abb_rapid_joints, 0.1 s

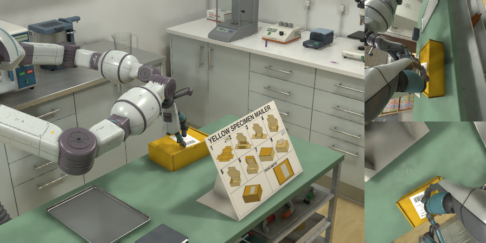R joints 84 12 -70 80 69 -79 171, 777 208 1031, 29 81 -51, -16 -48 -86, 0, tips 44 96 117, 39 134 150, 7 50 81. L joints 63 65 -56 97 100 -37 -90, 759 347 980, 67 1 -74, -3 100 -1, 0, tips 44 -96 117, 40 -136 149, 7 -50 80. Torso joints 528. Base. Camera 886 -1625 1905, -5 90 -42, 100 5 -2
T_ROB_R: MoveAbsJ [83.8,12.1,-69.7,80.3,69.1,-78.5,171.3], vmax, fine, tool0;
T_ROB_R: g_MoveTo 0.0;
T_ROB_R: Set_thumb [44.4,96.0,117.0];
T_ROB_R: Set_index [39.4,134.5,150.2];
T_ROB_R: Set_middle [7.3,49.5,80.6];
T_ROB_L: MoveAbsJ [62.8,64.9,-56.3,96.6,100.2,-36.8,-90.4], vmax, fine, tool0;
T_ROB_L: g_MoveTo 0.0;
T_ROB_L: Set_thumb [44.3,-95.6,117.1];
T_ROB_L: Set_index [39.7,-135.8,149.5];
T_ROB_L: Set_middle [7.4,-50.2,79.9];
Set_torso [528.2];
Set_base [0.0,0.0,0.0];

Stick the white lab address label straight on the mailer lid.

T_ROB_R: MoveAbsJ [83.5,11.6,-69.5,79.1,69.0,-77.3,170.2], vmax, fine, tool0;
T_ROB_R: Set_thumb [44.4,95.9,117.0];
T_ROB_R: Set_index [42.1,140.5,148.2];
T_ROB_R: Set_middle [7.3,49.5,80.5];
T_ROB_L: MoveAbsJ [63.2,64.7,-56.6,96.3,99.3,-37.1,-90.2], vmax, fine, tool0;
T_ROB_L: Set_thumb [45.1,-95.7,117.6];
T_ROB_L: Set_index [41.0,-131.4,150.8];
T_ROB_L: Set_middle [7.4,-50.2,79.8];
Set_base [-0.1,0.1,0.0];
